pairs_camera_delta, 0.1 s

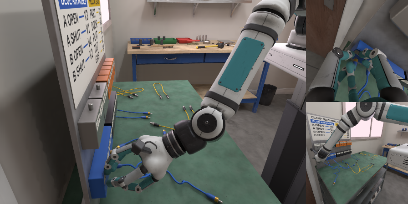R -91 179 475, -85 51 17, 8 -18 98, 25, tips 0 -23 146, 21 -7 146, 13 18 146, -13 -11 127, -18 7 141. Base. Camera 520, 1 -90 -45

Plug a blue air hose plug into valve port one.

position x=+0 y=-2 z=+5 rotation rx=+0.4 ry=+0.2 rz=+0.2 grip=+9 thumb thumb_x=+0 thumb_y=-4 thumb_z=+0 index index_x=+5 index_y=-2 index_z=+0 middle middle_x=+2 middle_y=+3 middle_z=+0 ring ring_x=-7 ring_y=+20 ring_z=+14 little little_x=+2 little_y=+7 little_z=-5 | base forward=+0 left=+0 turn_left=-0.1
